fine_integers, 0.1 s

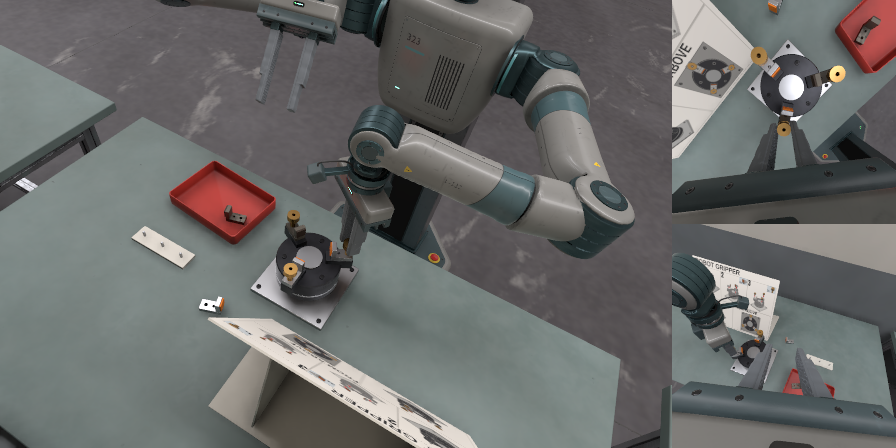R 555 -129 355, 69 20 -69, 27 -96 -1, 44. L 587 71 147, 0 0 -100, -60 -80 0, 24. Base. Camera 1063 237 805, -58 -25 -77, -52 84 12
55480,-12890,35515,-27666,-3744,-11748,4377,58683,7081,14699,29819,-9871,3,2376,0,0,0

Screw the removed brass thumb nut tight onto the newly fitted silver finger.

55492,-12887,35512,-27667,-3741,-11742,4377,58719,7089,14708,29649,-10394,-11,0,1,-11,-1
